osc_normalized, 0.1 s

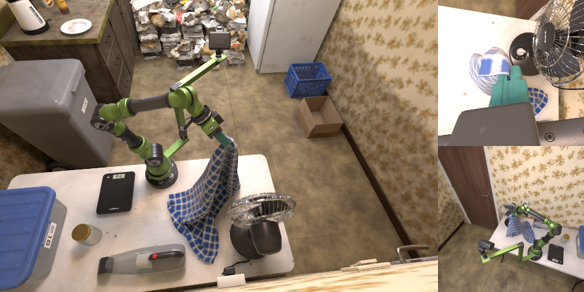R 299 138 1190, 57 22 -79, 75 -52 41, 2. Camera 534 -223 1819, -32 44 -84, 78 62 3

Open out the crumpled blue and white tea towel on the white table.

[-0.048, 0.056, -0.055, 0.020, 0.041, -0.001, 0.99]
